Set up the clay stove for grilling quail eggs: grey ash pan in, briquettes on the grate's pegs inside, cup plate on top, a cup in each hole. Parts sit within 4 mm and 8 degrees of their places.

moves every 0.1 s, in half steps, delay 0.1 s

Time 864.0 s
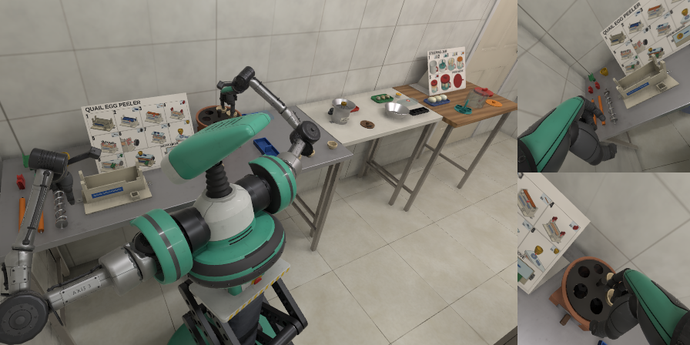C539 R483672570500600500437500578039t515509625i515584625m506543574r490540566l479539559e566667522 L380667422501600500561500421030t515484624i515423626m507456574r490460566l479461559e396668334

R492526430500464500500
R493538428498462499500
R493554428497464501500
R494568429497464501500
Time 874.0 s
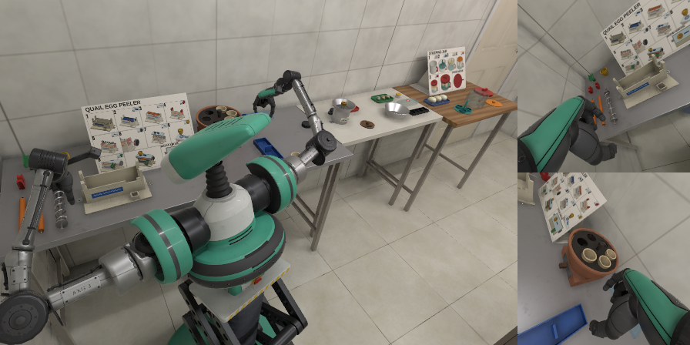C539 R530678587500600500411500545040t515509624i516585625m506544574r490540566l478539560e581669511 L380667422501600500561500421030t515484624i515423626m507456574r490460566l479461559e396668334

R605504510501528498500
R605510510501526498500e532506465
R603518511500526500500e528508469
R601526510498526499500
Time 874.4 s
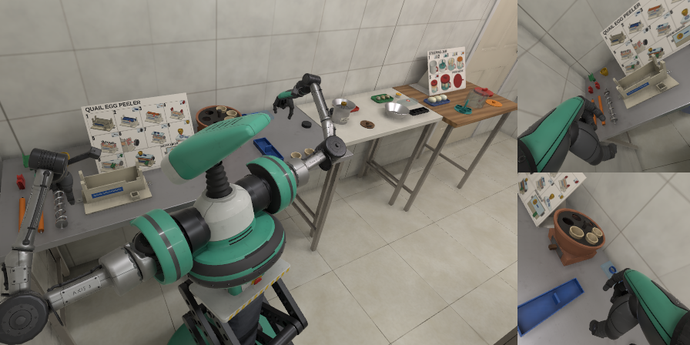C539 R552680589500600500422500563040t515509624i516585625m506544574r490540566l478539560e588670503 L380667422501600500561500421030t515484624i515423626m507456574r490460566l479461559e396668334

R602530509498526499500
R602536509500526500500
R599540509501526498500
R594544511501524498500
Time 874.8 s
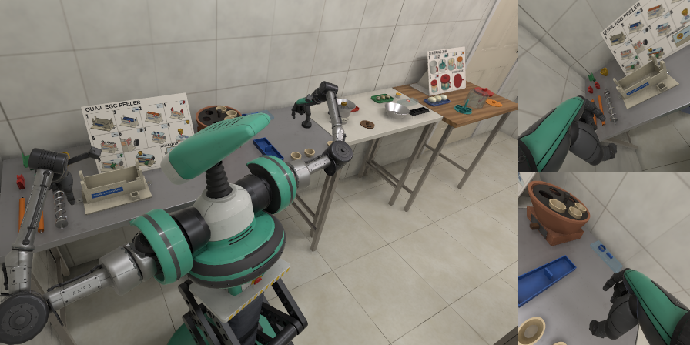C539 R574688590500600499436500576040t515509624i516585625m506544574r490540566l478539560e593670497 L380667422501600500561500421030t515484624i515423626m507456574r490460566l479461559e396668334

R591546512501524498500
R591548512500524500500
R593550513500524500500
R593552513501524498500
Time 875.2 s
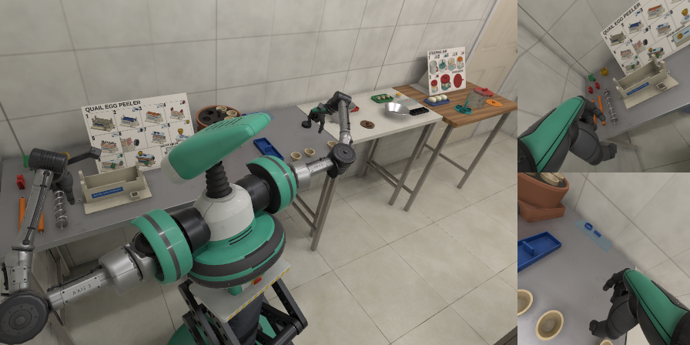C539 R594698592499600499450501587040t515509624i516585625m506544574r490540566l478539560e595671494 L380667422501600500561500421030t515484624i515423626m507456574r490460566l479461559e396668334

R591552512501524498500
R585548511501522498500
R573542507501518498500
R554534504501514498500
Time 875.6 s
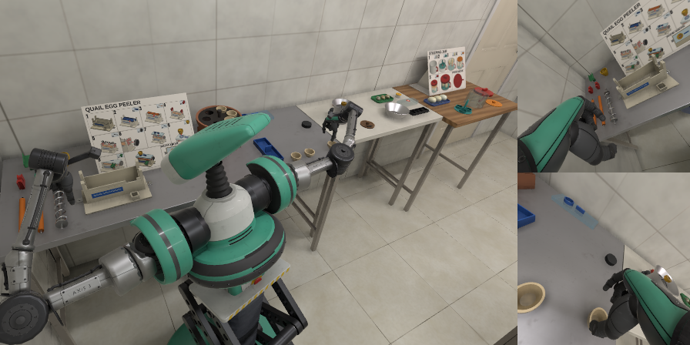C539 R612709594500600499465501593040t515509624i516585625m506544574r490540566l478539560e594672496 L380667422501600500561500421030t515484624i515423626m507456574r490460566l479461559e396668334

R535524503501510498500
R520514501500506500500
hold
hold
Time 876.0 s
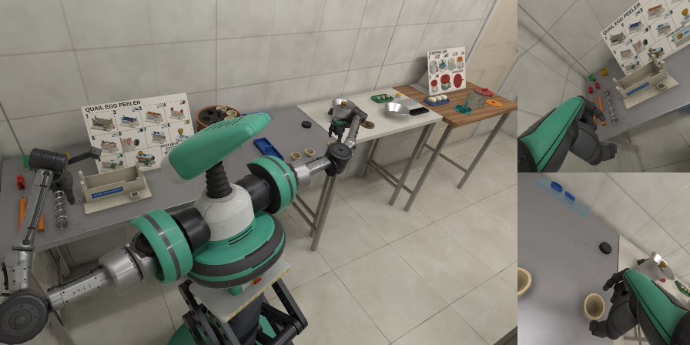C539 R618712594500600499469501595040t515509624i516585625m506544574r490540566l478539560e593672498 L380667422501600500561500421030t515484624i515423626m507456574r490460566l479461559e396668334

R500498500
hold
R498506499t500495500i499504500
R496518498
R497526496503500499500
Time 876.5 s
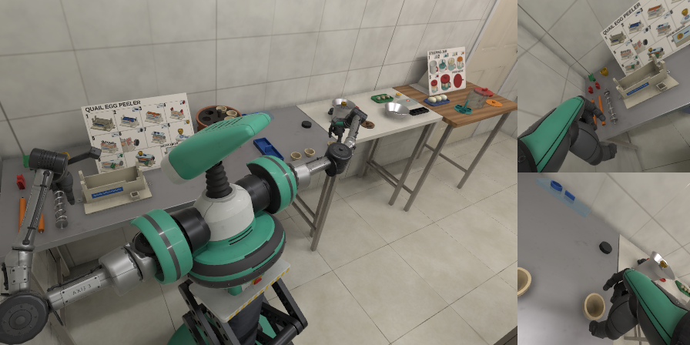C539 R617714594500600499469501595045t515506624i515588625m506544574r490540566l478539560e593673497 L380667422501600500561500421030t515484624i515423626m507456574r490460566l479461559e396668334

R498526499i500501500
R500518500
R500508500
hold
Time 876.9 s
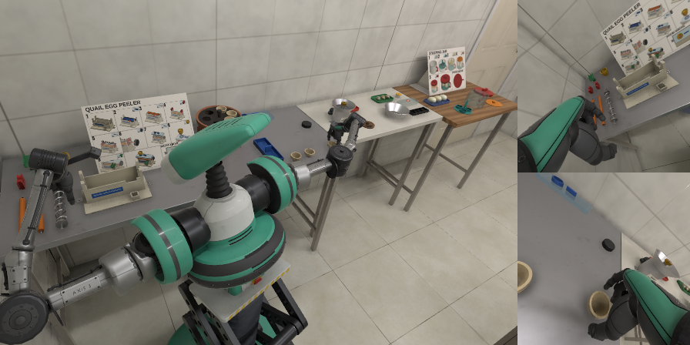C539 R617718594500600500469500595047t515504624i515588625m506544574r490540566l478539560e594674495 L380667422501600500561500421030t515484624i515423626m507456574r490460566l479461559e396668334

hold
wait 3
R501500498
hold
hold
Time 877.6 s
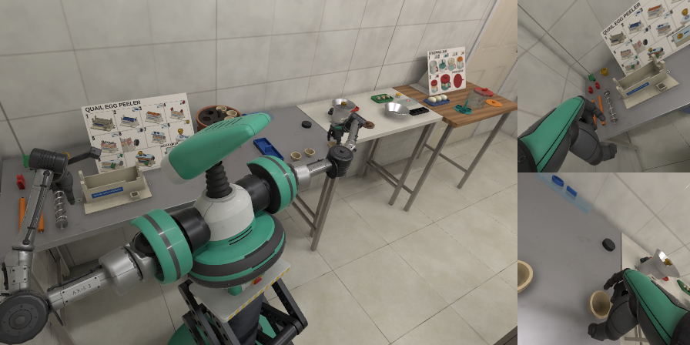C539 R617718594500600500469500595047t515504624i515588625m506544574r490540566l478539560e594674495 L380667422501600500561500421030t515484624i515423626m507456574r490460566l479461559e396668334

hold
Rt500505500i500495500
hold
Ri500495500
Rt500504500i500495500
Rt500504500i500495500
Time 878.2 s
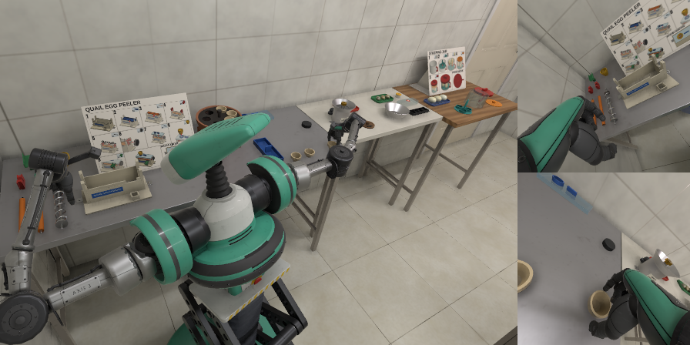C539 R617718594500600500469500595039t515509624i515583625m506544574r490540566l478539560e594674495 L380667422501600500561500421030t515484624i515423626m507456574r490460566l479461559e396668334

Rt500504500i500495500
Rt500503500i500495500
Rt500504500i500495500
Rt500504500i500495500
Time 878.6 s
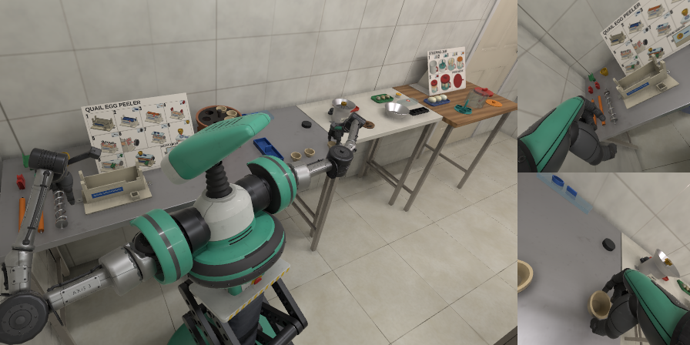C539 R617718594500600500469500595032t515513624i515577625m506544574r490540566l478539560e594674495 L380667422501600500561500421030t515484624i515423626m507456574r490460566l479461559e396668334

Rt501500500i500499500
Rt501505499i501494499m500500499r500500499l501500499
Rt501511499i502488498m500500497r500500497l501500497
Rt501515498i502485497
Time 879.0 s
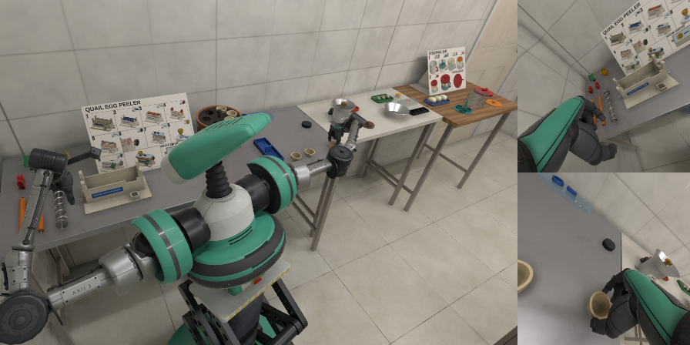C539 R617718594500600500469500595030t515514624i515575625m506544574r490540565l479539559e594674495 L380667422501600500561500421030t515484624i515423626m507456574r490460566l479461559e396668334

Rt500514498m500500497r500500497l501501497
R501490498t500516498i501485497m500500497r500500497l501501497
R501476498m500500497
R488466498m500500497r500500497l500500498
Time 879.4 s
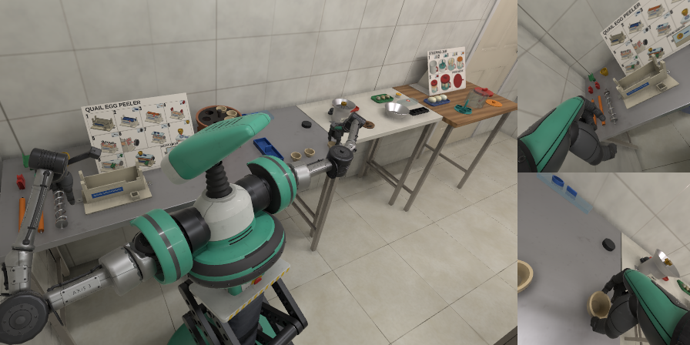C539 R617717594500600500469500595029t515515624i515574625m506544569r490540561l479540555e594673495 L380667422501600500561500421030t515484624i515423626m507456574r490460566l479461559e396668334

R468460497500498500500t501515498m500500497r500501497l500500498
R446454492500496500500e514498478
R427448488498494499500m500500497r500501498l500501498
R416442487500494500500
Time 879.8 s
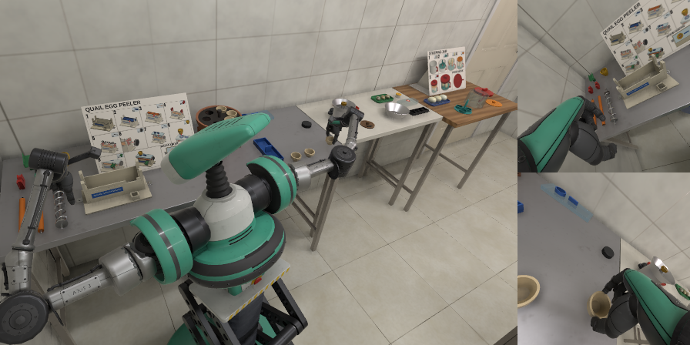C539 R609708593501600501468500595029t515515624i515574625m506544566r490541558l479540553e597672491 L380667422501600500561500421030t515484624i515423626m507456574r490460566l479461559e396668334

R413442485499494502500
R412440487499492502500m500501498r500501499l500501499
R413438488499492502500
R413438490499492502500
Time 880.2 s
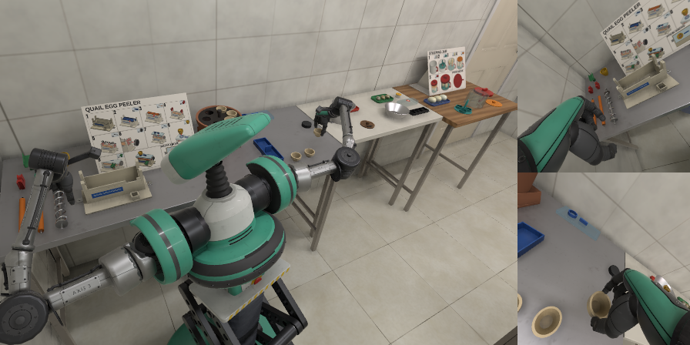C539 R590695590501600500463500593029t515515624i515574625m506545563r490541557l478541551e597670489 L380667422501600500561500421030t515484624i515423626m507456574r490460566l479461559e396668334

R414438491499494502500r500501499
R415438489500494500500
R415442489500492500500
R412448487499492502500
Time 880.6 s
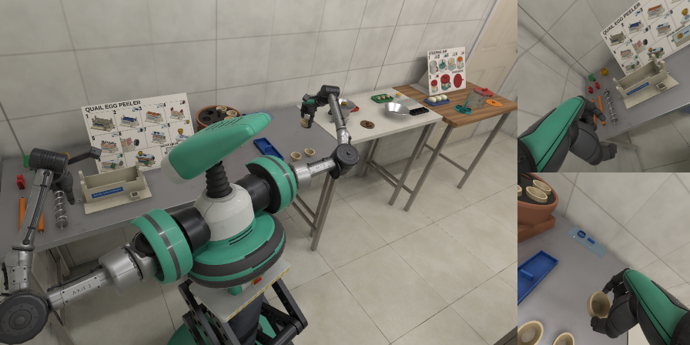C539 R572682588501600500458500591029t515515624i515574625m506545563r490542556l478541551e595668493 L380667422501600500561500421030t515484624i515423626m507456574r490460566l479461559e396668334

R409452488497492501500
R405454486498492499500e473502542
R402460484500492500500e470506543
R399466485500492500500
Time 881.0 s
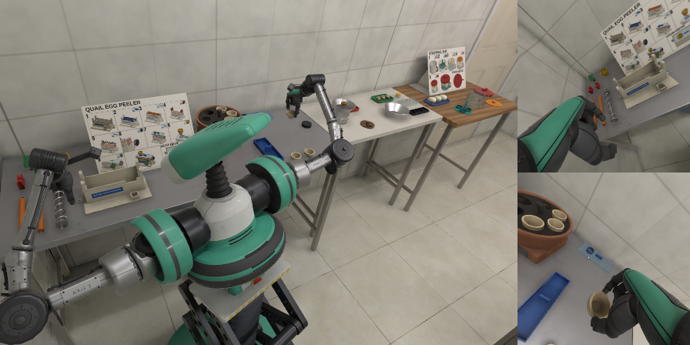C539 R552672586501600500453500588029t515515624i515574625m506545563r490542556l478541551e590668501 L380667422501600500561500421030t515484624i515423626m507456574r490460566l479461559e396668334

R398476487499492502500
R396484488499492502500
R396490488500492500500
R396496488500490500500
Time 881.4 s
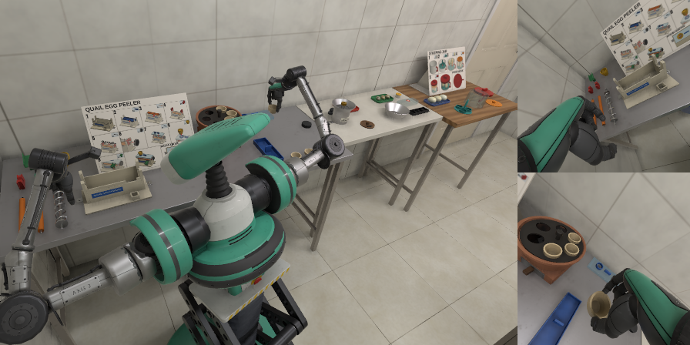C539 R529667584500600499448501585029t515515624i515574625m506545563r490542556l478541551e582669510 L380667422501600500561500421030t515484624i515423626m507456574r490460566l479461559e396668334

R397502484500490500500
R397508482500492500500
R397508482499492502500
R397510484499492502500
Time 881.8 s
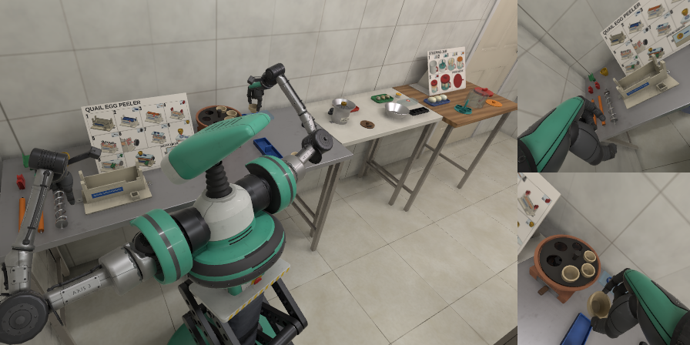C539 R507668581501600499443501582029t515515624i515574625m506545563r490542556l478541551e572670519 L380667422501600500561500421030t515484624i515423626m507456574r490460566l479461559e396668334

R397512486502492501500e447498531
R397512484502492501500e441498530
R399510485499492502500e438502528
R412520487499492502500
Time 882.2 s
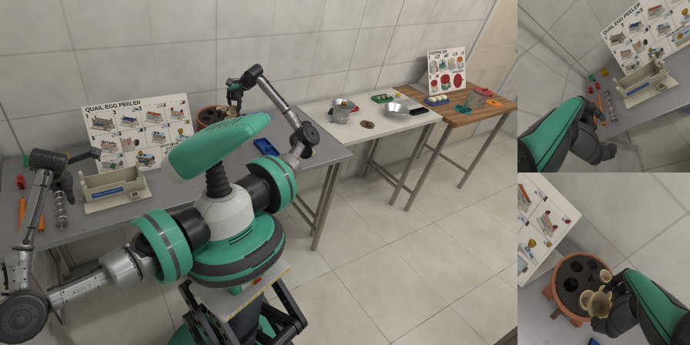C539 R485671578500600499438501578029t515515624i515574625m506545563r490542556l478541551e559670526 L380667422501600500561500421030t515484624i515423626m507456574r490460566l479461559e396668334

R433532490502494501500
R458538494
R481536497
R496524498
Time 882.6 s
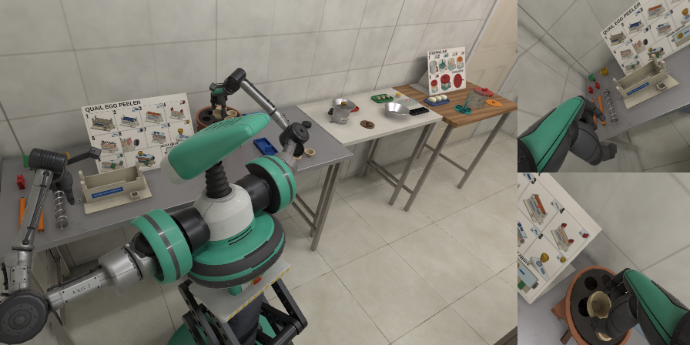C539 R472677576500600499435501576029t515515624i515574625m506545563r490542556l478541551e555672528 L380667422501600500561500421030t515484624i515423626m507456574r490460566l479461559e396668334

R500510500
hold
hold
hold
